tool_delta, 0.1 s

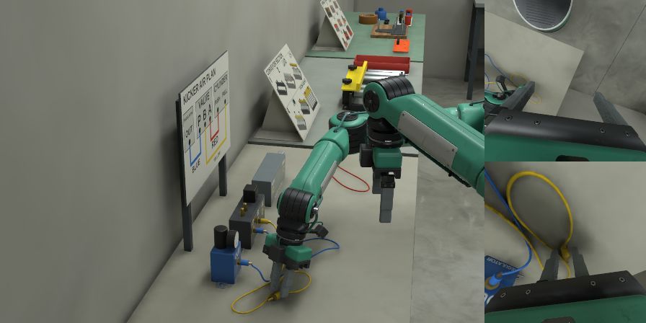R 72 912 1359, -20 96 -18, 66 0 -75, 24. L 256 591 1170, 0 100 0, -7 0 -100, 110. Base. Camera 936, -1 39 92, 100 2 0

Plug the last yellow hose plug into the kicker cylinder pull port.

R502501508 L500500500500500500500 B500500500
